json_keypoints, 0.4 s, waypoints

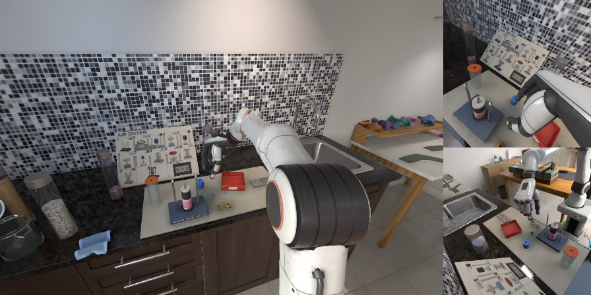R 682 41 167, -10 27 -96, 96 30 -1, 30, tips 21 31 176, 22 102 178, 9 62 105, -14 57 94, -30 56 85. Camera 31 135 618, 86 -20 -46, -23 -97 0
{"arm": {"points": [694.0, 8.5, 281.9, 658.7, 33.4, 167.1, 706.2, 48.1, 166.5], "thumb": [21.1, 31.0, 176.4], "index": [21.7, 101.9, 178.0], "middle": [8.6, 62.1, 105.3], "ring": [-14.1, 57.2, 94.1], "little": [-30.1, 55.7, 84.5]}}

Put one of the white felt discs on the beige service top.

{"arm": {"points": [694.5, 43.5, 312.9, 631.8, 96.4, 221.9, 673.8, 122.0, 221.1], "thumb": [21.3, 31.2, 176.4], "index": [21.5, 102.0, 178.0], "middle": [8.3, 61.4, 105.6], "ring": [-14.3, 57.8, 93.6], "little": [-29.7, 55.8, 84.6]}}
